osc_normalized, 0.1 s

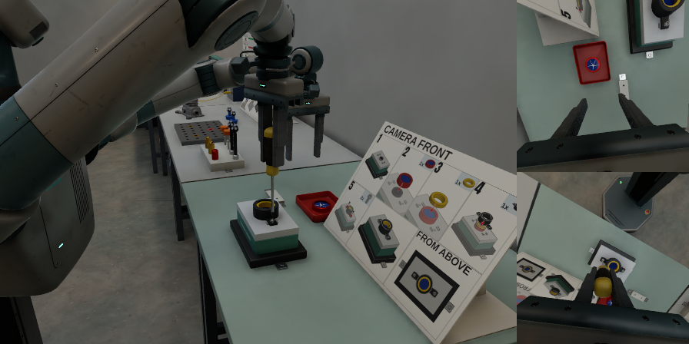R 507 112 231, 0 -1 -100, -57 82 0, 29. L 616 397 137, 0 0 -100, -97 -26 0, 75. Base. Camera 449 -659 511, 3 93 -37, 100 -4 -1

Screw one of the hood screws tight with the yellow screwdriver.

[0.000, 0.000, 0.000, -0.002, 0.006, 0.344, 0.69, 0.000, 0.000, 0.000, 0.000, 0.000, 0.000, -0.17, 0.000, 0.000, 0.000]
